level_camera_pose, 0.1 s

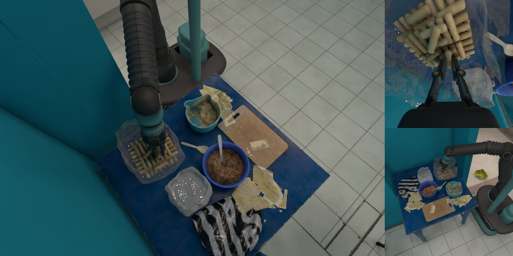R -143 698 225, -2 96 -27, 99 6 15, 14. Camera 764, -3 91 41, 100 4 0
R464674306498596473599506515014

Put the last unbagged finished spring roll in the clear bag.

R464674306498596473599506515021
